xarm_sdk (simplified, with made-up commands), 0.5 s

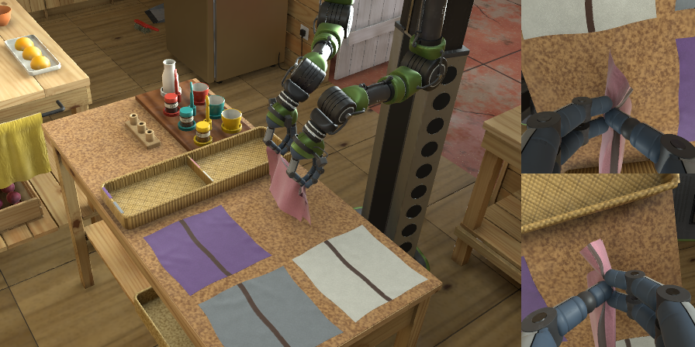R 441 170 156, 0 0 -100, -100 -10 0, 0, tips 0 -5 142, 12 5 144, -12 5 144. L 431 328 157, 0 1 -100, 100 3 0, 0, tips 0 6 142, 12 -5 144, -12 -6 145. Base. Camera 1007 1490 1183, -28 -74 -61, -94 34 3
right.set_servo_cartesian([441.2, 169.5, 155.8, -179.9, 0.1, -84.5])
right.set_gripper_position(0)
right.move_thumb(0.0, -4.8, 142.1)
right.move_index(11.5, 5.5, 144.3)
right.move_middle(-11.5, 4.9, 144.1)
left.set_servo_cartesian([431.3, 327.7, 156.6, -180.0, -0.4, 91.5])
left.set_gripper_position(0)
left.move_thumb(0.0, 5.6, 142.1)
left.move_index(11.5, -4.8, 144.3)
left.move_middle(-11.5, -5.7, 144.5)
base.move(0.0, 0.0, 0.0)

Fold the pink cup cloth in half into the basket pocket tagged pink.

right.set_servo_cartesian([428.8, 150.0, 176.3, -182.3, 0.1, -97.2])
right.move_thumb(0.0, 8.1, 135.1)
right.move_index(11.5, -5.6, 139.2)
right.move_middle(-11.5, -5.8, 139.1)
left.set_servo_cartesian([455.7, 305.4, 176.5, -180.8, -0.2, 78.4])
left.move_thumb(0.0, -7.4, 135.1)
left.move_index(11.5, 5.6, 139.1)
left.move_middle(-11.5, 4.9, 140.0)
